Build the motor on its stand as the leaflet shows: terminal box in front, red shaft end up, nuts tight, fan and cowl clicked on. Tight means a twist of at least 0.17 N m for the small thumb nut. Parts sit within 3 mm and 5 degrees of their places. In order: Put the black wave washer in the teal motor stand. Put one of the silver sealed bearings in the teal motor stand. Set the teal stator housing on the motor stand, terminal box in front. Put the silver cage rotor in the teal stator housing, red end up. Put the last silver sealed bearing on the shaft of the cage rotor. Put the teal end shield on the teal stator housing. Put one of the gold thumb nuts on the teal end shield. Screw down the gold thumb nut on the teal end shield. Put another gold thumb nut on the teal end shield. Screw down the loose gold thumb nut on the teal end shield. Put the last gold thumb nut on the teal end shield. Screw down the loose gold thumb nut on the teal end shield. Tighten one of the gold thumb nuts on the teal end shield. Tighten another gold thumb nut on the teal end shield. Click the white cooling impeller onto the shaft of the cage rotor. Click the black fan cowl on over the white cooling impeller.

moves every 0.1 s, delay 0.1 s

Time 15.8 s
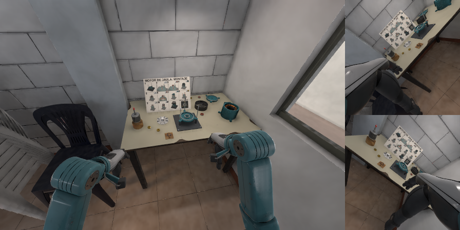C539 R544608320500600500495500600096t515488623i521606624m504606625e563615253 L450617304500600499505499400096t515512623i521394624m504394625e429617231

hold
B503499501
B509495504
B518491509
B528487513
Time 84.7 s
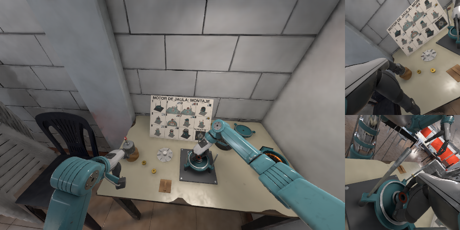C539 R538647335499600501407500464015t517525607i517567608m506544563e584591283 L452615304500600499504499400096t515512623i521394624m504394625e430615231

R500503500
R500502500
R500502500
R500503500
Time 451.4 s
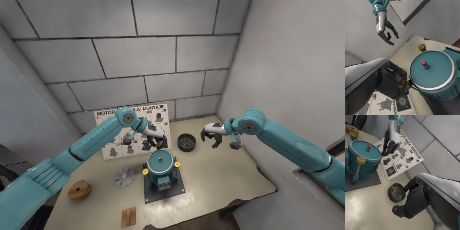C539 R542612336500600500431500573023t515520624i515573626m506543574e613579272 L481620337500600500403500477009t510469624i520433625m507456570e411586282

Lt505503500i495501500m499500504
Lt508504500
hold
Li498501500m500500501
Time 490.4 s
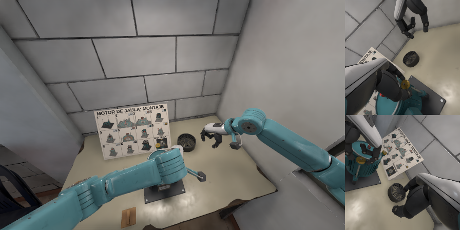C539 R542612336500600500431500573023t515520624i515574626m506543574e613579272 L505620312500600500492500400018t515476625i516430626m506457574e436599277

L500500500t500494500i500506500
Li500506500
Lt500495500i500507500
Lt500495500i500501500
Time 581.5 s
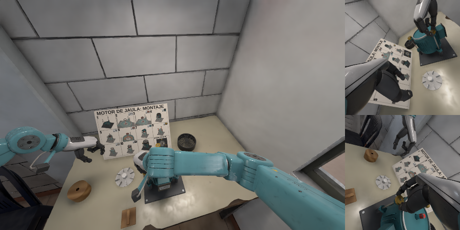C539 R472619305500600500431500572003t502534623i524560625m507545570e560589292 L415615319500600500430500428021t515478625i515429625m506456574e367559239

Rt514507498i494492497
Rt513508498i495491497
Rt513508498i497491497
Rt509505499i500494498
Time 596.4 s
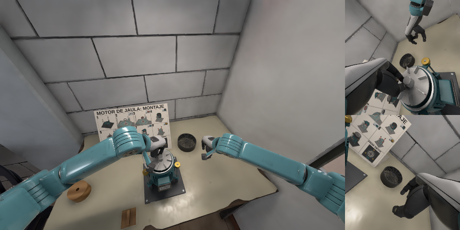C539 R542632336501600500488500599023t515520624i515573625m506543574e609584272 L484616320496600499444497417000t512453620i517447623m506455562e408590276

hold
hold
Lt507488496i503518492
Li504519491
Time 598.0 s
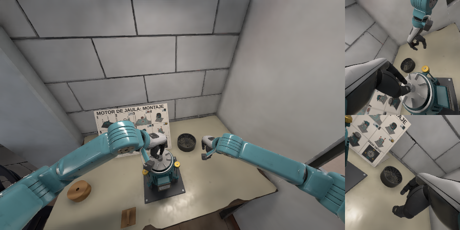C539 R542632336501600500488500599023t515520624i515573625m506543574e608585273 L486608317500600499443499418001t515467625i516446626m506456574e408588278

Lt500497500i500499500
Lt500497501
Lt500496500
Lt500495500i500499500
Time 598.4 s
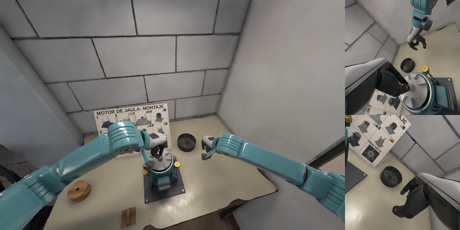C539 R542632336501600500488500599023t515520624i515573625m506543574e608585273 L486608317500600499443499418000t515463625i517450625m506456574e408589278

Lt500495498i500503499
Lt500493498i500505499m500500499
Lt500494498i500503499
Lt504467484i506530483m500500497
L500500501m500500497
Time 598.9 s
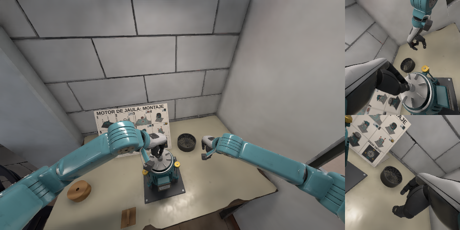C539 R542632336501600500488500599023t515520624i515573625m506543574e608585273 L486608317500600499443499418000t515461625i517450625m506456573e408589278

L500502503t504475489i505524488m500500497
L500503504t504481492i503518491m500500497
L500504503t504486495i503514494m500500497
L500504501t504485494m500500497
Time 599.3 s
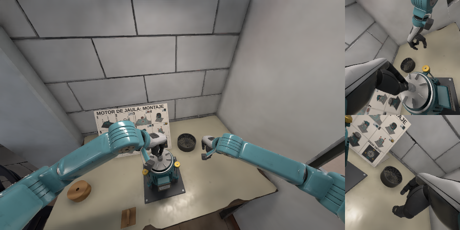C539 R542632336501600500488500599023t515520624i515573625m506543574e608585273 L486608318500600499443499418000t513459624i517451625m506456569e408589278

L500504500t503486495i502514494m500500497
L500504500t503487496i503513495m500500497
L500504500t502488496i500512495m500500497
L500503500t502495498i494504498
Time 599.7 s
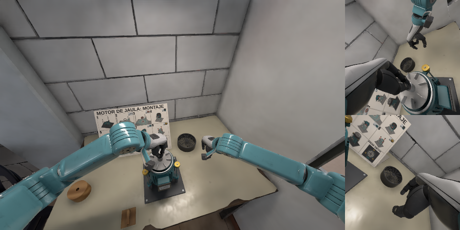C539 R542632336501600500488500599023t515520624i515573625m506543574e608585273 L486610319500600499443499418000t514457623i524454624m507456566e408589277

L500503500t504503501i496498500m500500502
L500503500t507496499i501505498m500500504
L500504500t507491498i501509497m500500501
L500505500m500499498
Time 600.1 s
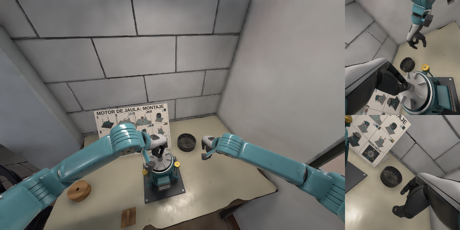C539 R542632336501600500488500599023t515520624i515573625m506543574e608585273 L486611319500600499443499418000t509458623i518452625m507456566e408590277

L500506500t507492498m500500497
L499507500t507502501i500497501m500500501
L499509500m500501505
L499510500t507501501m500501507
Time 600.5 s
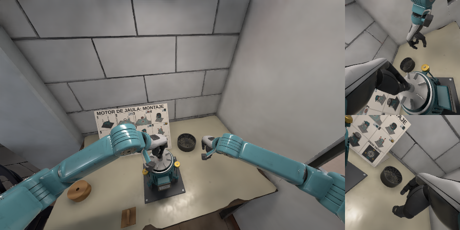C539 R542632336501600500488500599023t515520624i515573625m506543574e608585273 L487611319500600500443500418000t508458623i517453624m507456565e408590277

L500500500500500500500t507499500i500501499
L499500500499500500500t506498500i500503499
Lt506498500i500501499
Li500501500
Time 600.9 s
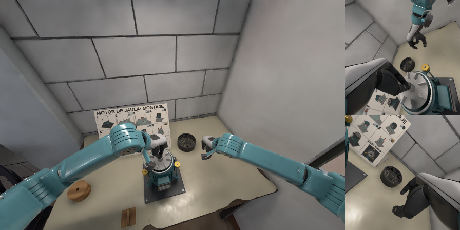C539 R542632336501600500488500599023t515520624i515573625m506543574e608585273 L486611319500600499443499418000t509459624i518453624m507457571e408590277

L500501500
hold
Lt506493498i501505498m500500499
Lt506492498i501507497m500500497
Li501507497
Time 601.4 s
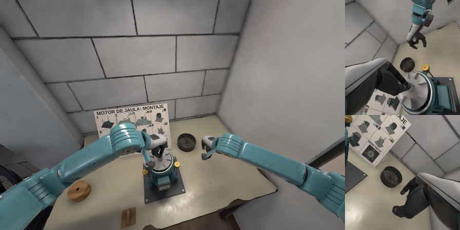C539 R542632336501600500488500599023t515520624i515573625m506543574e608585273 L486611319500600499443499418000t510458623i518453624m507457571e408590277

L500499500t506498499i500500499m500500499
L500498500500499501500t506509501i498487502m500500503
L500498500t506517501i498481501m500500505
Lt505517501i498480501
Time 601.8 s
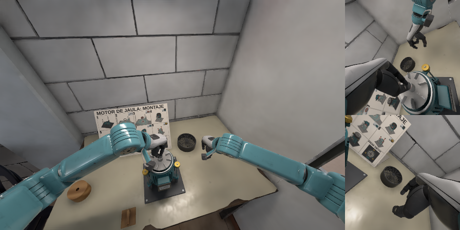C539 R542632336501600500488500599023t515520624i515573625m506543574e608585273 L486610319499600499444499417000t513462624i517446625m507457571e408589277

L500500499
L499502499
L499505499t500501500
L500508499
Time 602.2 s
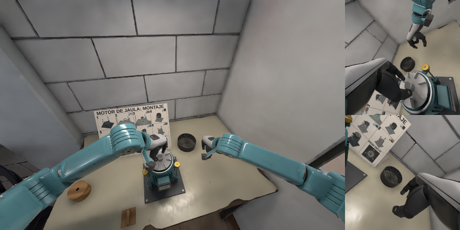C539 R542632336501600500488500599023t515520624i515573625m506543574e608585273 L486611318499600499444499417017t516476624i516430625m507457574e408590277

L500509500
L500508500
hold
hold
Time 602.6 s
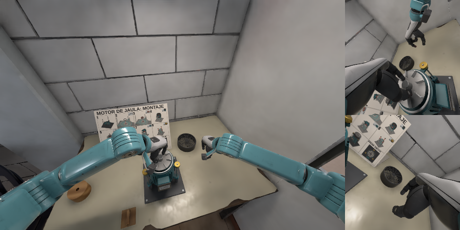C539 R542632336501600500488500599023t515520624i515573625m506543574e608585273 L486614318499600499444499417018t516476624i516430625m507457574e408591276

hold
Lt500495500i500505500
hold
Li500505500
Lt500496500i500505500
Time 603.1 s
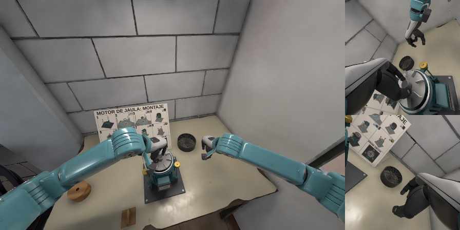C539 R542632336501600500488500599023t515520624i515573625m506543574e608585273 L486614318499600499444499417012t516472624i516434625m507457574e408591275

hold
Lt500499499i500502499
Lt500495499i501506498m500500499
Lt500490497i501510496m500500497
Lt500489497i501511497
Lt501489497m500500497
Li502511497m500500497
Lm500500497
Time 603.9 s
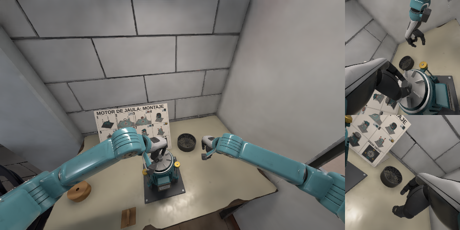C539 R542632336501600500488500599023t515520624i515573625m506543574e608585273 L486614318499600499444499417008t515470624i515437625m507456570e408591275

Lm500500497
hold
Lm500500497
hold
L500499500m500500497
